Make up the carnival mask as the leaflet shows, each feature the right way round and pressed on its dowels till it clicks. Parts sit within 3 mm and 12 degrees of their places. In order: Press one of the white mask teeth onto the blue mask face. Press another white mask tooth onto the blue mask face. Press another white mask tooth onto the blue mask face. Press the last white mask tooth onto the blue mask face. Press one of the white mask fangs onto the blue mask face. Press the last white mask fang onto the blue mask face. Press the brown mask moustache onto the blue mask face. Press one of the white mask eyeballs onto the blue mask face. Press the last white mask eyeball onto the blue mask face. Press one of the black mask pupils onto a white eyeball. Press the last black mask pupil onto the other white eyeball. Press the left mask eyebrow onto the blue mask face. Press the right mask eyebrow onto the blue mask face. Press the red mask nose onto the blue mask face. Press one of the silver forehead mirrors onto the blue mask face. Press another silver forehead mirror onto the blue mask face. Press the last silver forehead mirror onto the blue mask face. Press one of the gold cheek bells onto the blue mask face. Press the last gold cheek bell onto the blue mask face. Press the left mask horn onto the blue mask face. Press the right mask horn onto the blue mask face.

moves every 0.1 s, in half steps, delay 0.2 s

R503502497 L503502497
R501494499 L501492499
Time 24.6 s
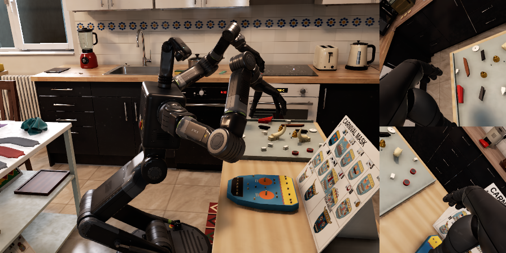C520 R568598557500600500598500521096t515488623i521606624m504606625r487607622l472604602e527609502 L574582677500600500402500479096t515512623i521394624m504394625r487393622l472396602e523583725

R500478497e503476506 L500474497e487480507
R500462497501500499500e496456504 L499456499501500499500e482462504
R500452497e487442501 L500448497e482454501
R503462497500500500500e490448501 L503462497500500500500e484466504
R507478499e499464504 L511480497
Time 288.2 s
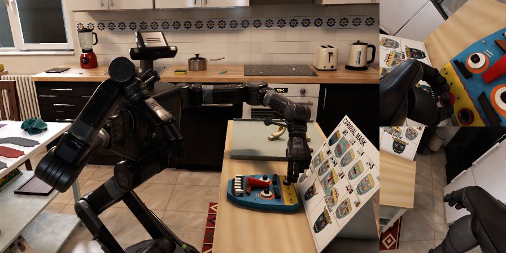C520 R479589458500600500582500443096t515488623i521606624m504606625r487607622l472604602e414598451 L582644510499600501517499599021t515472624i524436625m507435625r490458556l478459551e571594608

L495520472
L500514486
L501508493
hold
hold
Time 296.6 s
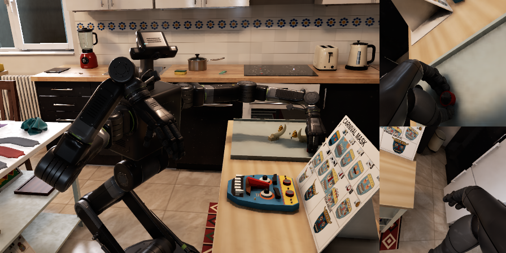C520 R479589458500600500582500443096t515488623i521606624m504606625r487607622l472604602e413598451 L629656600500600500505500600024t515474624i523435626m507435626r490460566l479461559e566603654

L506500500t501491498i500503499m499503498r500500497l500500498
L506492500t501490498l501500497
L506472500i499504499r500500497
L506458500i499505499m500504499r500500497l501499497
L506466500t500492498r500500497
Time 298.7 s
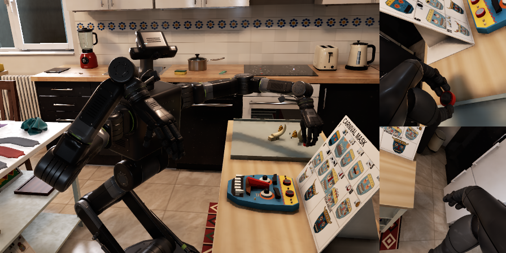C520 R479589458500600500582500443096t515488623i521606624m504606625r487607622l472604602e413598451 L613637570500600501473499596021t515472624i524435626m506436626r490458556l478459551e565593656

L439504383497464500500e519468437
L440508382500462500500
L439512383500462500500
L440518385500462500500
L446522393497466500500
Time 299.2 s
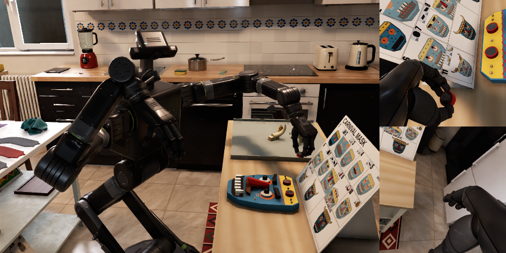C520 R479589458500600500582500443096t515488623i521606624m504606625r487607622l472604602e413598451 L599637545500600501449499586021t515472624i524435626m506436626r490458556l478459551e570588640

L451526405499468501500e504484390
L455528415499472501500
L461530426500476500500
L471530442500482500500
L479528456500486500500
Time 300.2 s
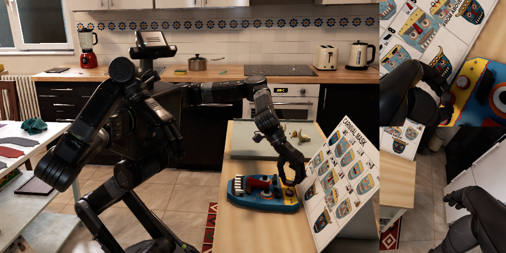C520 R479589458500600500582500443096t515488623i521606624m504606625r487607622l472604602e414598451 L581647513500600501422500563021t515472624i524435626m506436626r490458556l478459551e570589608

hold
Lt499492498i499506498m501504498r500499500
hold
hold
hold
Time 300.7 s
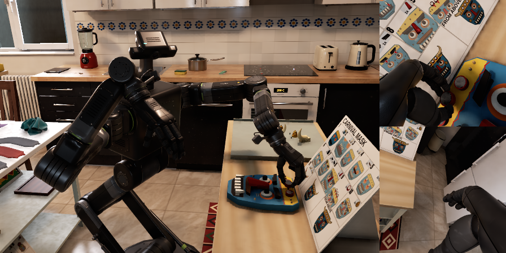C520 R479589458500600500582500443096t515488623i521606624m504606625r487607622l472604602e414598451 L581648513500600501422500562021t514473624i524436625m507436625r490457556l478459551e570589608

L500502500
hold
Lt502492498i499504499
hold
hold
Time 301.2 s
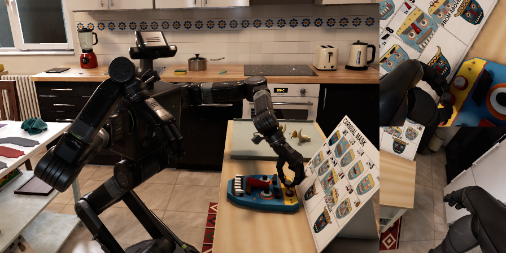C520 R479589458500600500582500443096t515488623i521606624m504606625r487607622l472604602e413598451 L581648513500600501422500562022t513473624i523436625m507436625r490457556l478458551e570589608

L504506499
L506510497
L506514497
L506514500
L504512501
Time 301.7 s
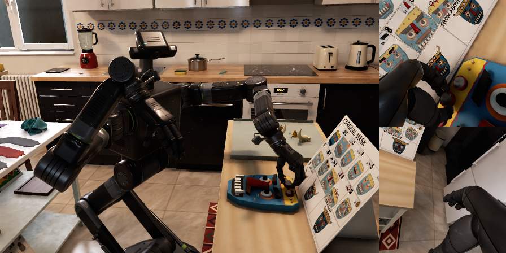C520 R479589458500600500582500443096t515488623i521606624m504606625r487607622l472604602e413598451 L581649513500600501422500562022t514473624i523436625m507436625r490457556l478458551e570589607

L504510501
L503508500
hold
hold
hold
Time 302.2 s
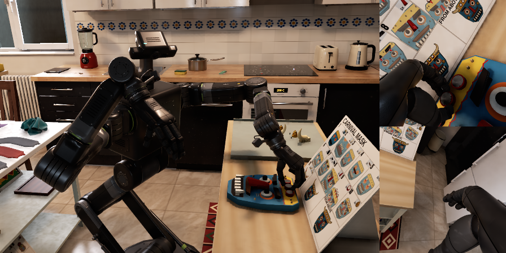C520 R479589458500600500582500443096t515488623i521606624m504606625r487607622l472604602e414598451 L581650513500600501422500562022t514473624i523436625m507436625r490457556l478458551e570590607

L503510500t502489498i499505499m499504499
L503518500t502485496i499507498m499506498
L503518500t502484496
L503512500
L503502500i499507498
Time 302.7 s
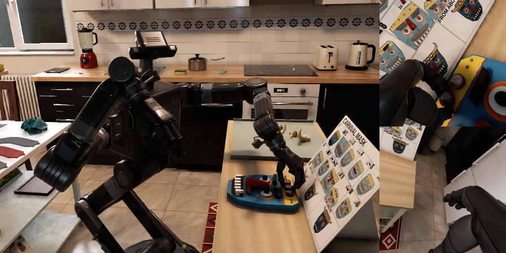C520 R479589458500600500582500443096t515488623i521606624m504606625r487607622l472604602e414598451 L581651513500600500422500562021t514473624i523436625m506437625r490457556l478458551e570591607

L503494500e497482491
hold
L503494500
L503496500
hold
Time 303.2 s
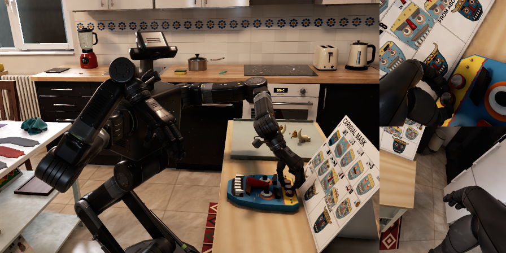C520 R479589458500600500582500443096t515488623i521606624m504606625r487607622l472604602e414598451 L581651513500600501422500562021t514472624i523436625m506437625r490457556l478458551e570590607

hold
L504500499t501492498i500504499m500503499
L504502499t501500500i500501500m500501500
Lt500501500i500499500m500499500
Lt500501500i500498500m500498500
L503498500t500501500i500497500m500497500
L503492500t500502500i500497500m500497500
L503476500t500503500i500496500m500497500
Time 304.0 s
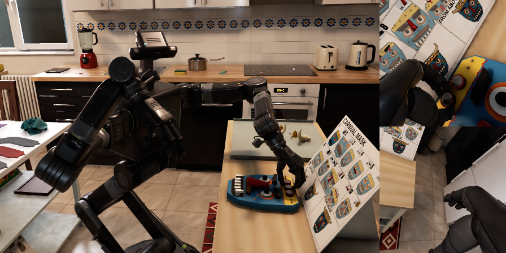C520 R479589458500600500582500443096t515488623i521606624m504606625r487607622l472604602e414598451 L581650513500600500422500562026t514475625i524434625m506435625r490457556l478458551e570590607

L504464507t500502500m500496500r500501502l500501501
L515460535r500502503
L526468572t500499500r500503504l501502505e505472565
L540470606499498501500r500501506
L546468626t501499500l500501503
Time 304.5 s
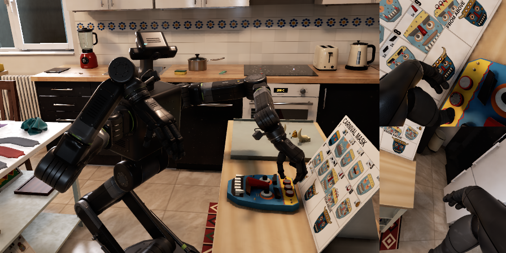C520 R479589458500600500582500443096t515488623i521606624m504606625r487607622l472604602e414598451 L583643518501600501422500562032t514477624i524430625m506430626r490459559l478460553e571586614

L548470635501498501500r500500504l500500502
L548470638501498501500l500500502e483490626
L548474638501496501500r500500502e473492624
L548478635l500500502e466500620
L550480636e459508616
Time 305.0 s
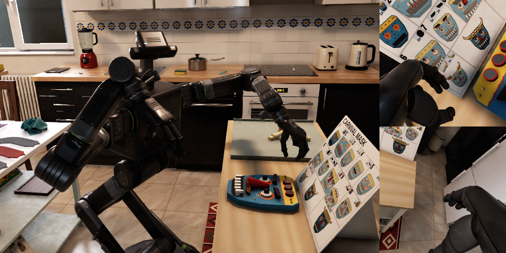C520 R479589458500600500582500443096t515488623i521606624m504606625r487607622l472604602e414598451 L594635550500600500420500560032t515477624i524430625m506430626r490460565l478461558e568585644

L550484639501498501500e454514607
L550484639e447518603
L550488639500496500500e445522596
L551492638e443524584
L551496638500496500500
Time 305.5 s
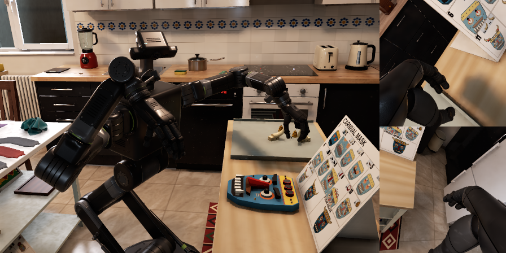C520 R479589458500600500582500443096t515488623i521606624m504606625r487607622l472604602e413598451 L606630586500600500419500558032t515477624i524430625m506430626r490459566l478461559e557589670

L551500640
L551506640501496501500
L550512639
L550518633
L546528626500498500500
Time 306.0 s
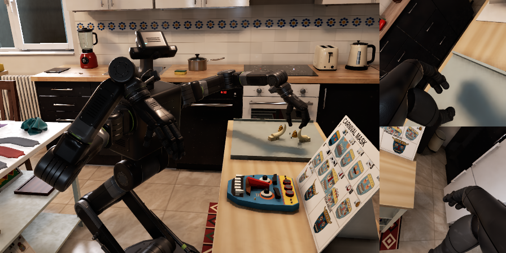C520 R479589458500600500582500443096t515488623i521606624m504606625r487607622l472604602e413598451 L617631618500600500417500556032t515477624i524430625m506430626r490459566l478461559e545595685

L541534614
L536540596500498500500
L532544581
L525546562501498501500
L518542547
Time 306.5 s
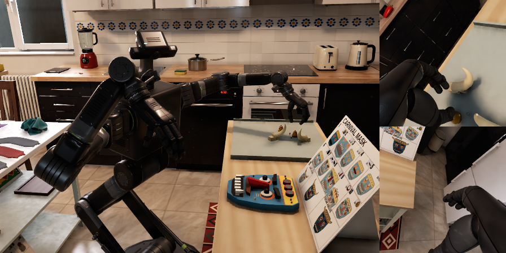C520 R479589458500600500582500443096t515488623i521606624m504606625r487607622l472604602e413598451 L625638641500600499417500555032t515477624i524430625m506430626r490459566l478461559e539598690

L512534530
L510526518
hold
hold
hold
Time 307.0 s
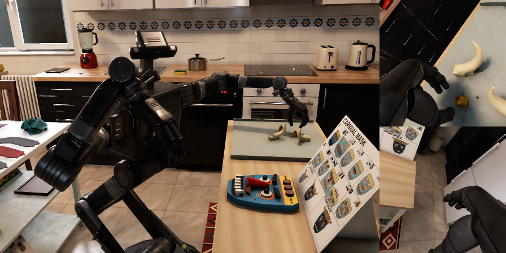C520 R479589458500600500582500443096t515488623i521606624m504606625r487607622l472604602e413598451 L627644648500600500416500555032t515477624i524430625m506430626r490459566l478461559e538598690

L500518494t500499500m500501500
L496532490t500495499i500502499m500503499l501500500
L494544489500498500500t500498500i500502500m500502500
L496542493t500496499m500502499
L499534496t500493499i500503500m500503499r500500497l500500498
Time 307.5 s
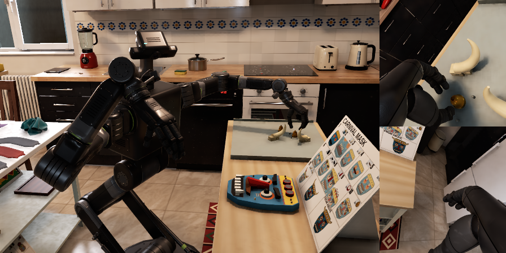C520 R479589458500600500582500443096t515488623i521606624m504606625r487607622l472604602e413598451 L626649647500600500416500555027t515474624i524432625m506432625r490459566l479461559e538598690

L501524499t500501500i501500500m500499500r500501500l500500501
L503514500i500499500m500499501r500500501l500500501
hold
hold
L504506501t500498500i500502500m500503500
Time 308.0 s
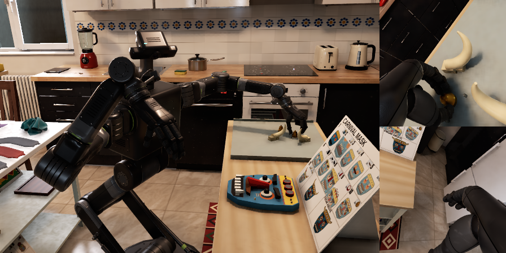C520 R479589458500600500582500443096t515488623i521606624m504606625r487607622l472604602e413598451 L625653646500600500416500554027t515474624i524432625m506432625r490460566l479461560e538599691

Lt500496500i500505500m500505500
Lm500505500
Lt500497500i500505500m500505500
Lt500497500i500505500m500505500
Li500505500m500506500
L504500501t500502500i500505500m500500499
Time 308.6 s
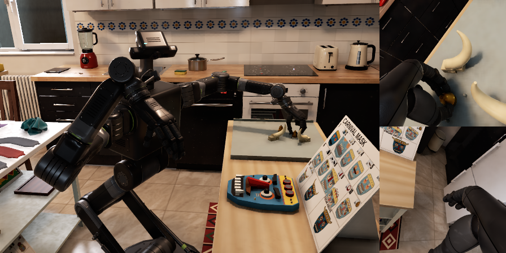C520 R479589458500600500582500443096t515488623i521606624m504606625r487607622l472604602e413598451 L625654646500600500416500554018t515470624i524437625m506438626r490460566l479461560e538599691

L504494501i500505500
L504474501t500496499i500501499m500503498
L504460501t501490498i499501499m500506499r500500498l500500498
L504466501t500493499m500505499r500500497
L503486500i500501500l501500497
